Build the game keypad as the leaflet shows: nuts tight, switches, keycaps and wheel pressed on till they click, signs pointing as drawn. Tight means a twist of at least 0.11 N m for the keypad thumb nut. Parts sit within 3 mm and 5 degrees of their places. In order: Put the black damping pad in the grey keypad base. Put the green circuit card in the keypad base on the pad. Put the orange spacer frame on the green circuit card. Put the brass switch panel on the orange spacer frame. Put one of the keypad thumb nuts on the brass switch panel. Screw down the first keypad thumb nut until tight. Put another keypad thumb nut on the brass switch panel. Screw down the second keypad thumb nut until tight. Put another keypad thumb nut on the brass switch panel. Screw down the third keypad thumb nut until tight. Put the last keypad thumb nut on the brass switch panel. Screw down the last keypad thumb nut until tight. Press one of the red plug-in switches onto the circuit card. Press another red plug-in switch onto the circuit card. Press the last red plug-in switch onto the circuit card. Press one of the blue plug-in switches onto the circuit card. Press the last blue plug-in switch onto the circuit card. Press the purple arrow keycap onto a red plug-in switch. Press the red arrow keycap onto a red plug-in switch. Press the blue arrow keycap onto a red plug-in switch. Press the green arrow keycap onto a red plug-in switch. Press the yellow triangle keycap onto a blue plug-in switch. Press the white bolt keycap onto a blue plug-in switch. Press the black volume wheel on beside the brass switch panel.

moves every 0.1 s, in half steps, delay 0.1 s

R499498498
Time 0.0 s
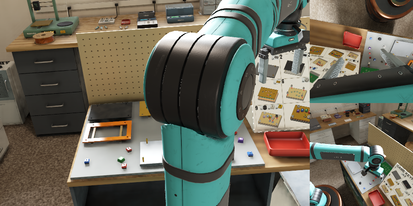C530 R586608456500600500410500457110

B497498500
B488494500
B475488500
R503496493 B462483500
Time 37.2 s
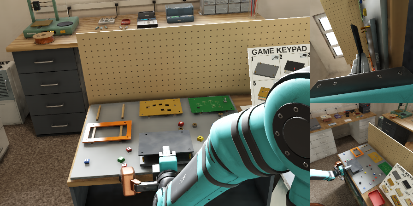C530 R503661448496500600500600500003

R500512500501498502500
R502510499
R502506499
hold
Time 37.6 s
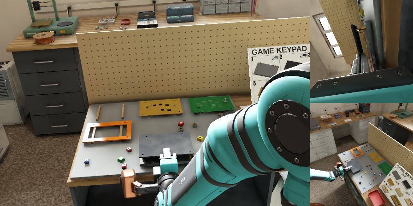C530 R503663448495500600499600500003

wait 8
R500498497
R500500497502500499500
R502502496
R500504497
R502504499
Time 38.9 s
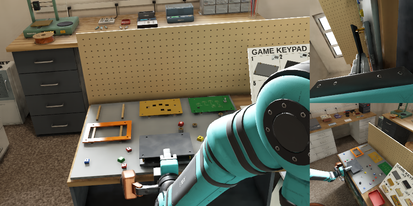C530 R503663448495500600500600500003

R502504499500502500500
R502506499
R502508499
R502510499
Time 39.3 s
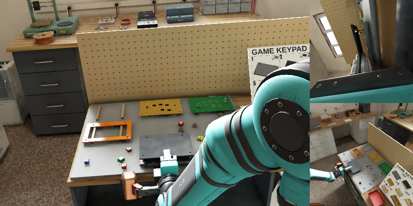C530 R503664448495499600500600501003

R503514500
hold
hold
R503516500
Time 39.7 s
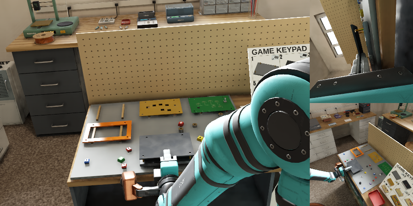C530 R503664448495497600500600503003

hold
hold
R503510500
R504500499
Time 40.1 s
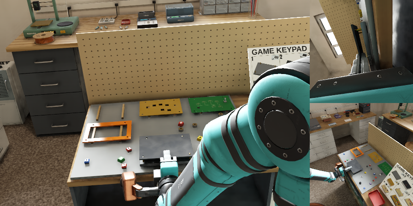C530 R503666448496499600500600501003

R506488498
R508488497
R506492498
hold
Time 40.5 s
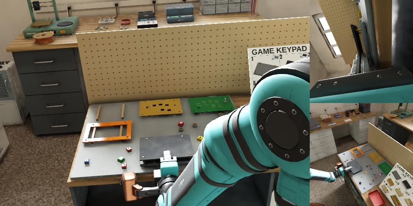C530 R503665448495500600500600500003

R503494500
hold
hold
R502496499
hold
R500496497
R502496496
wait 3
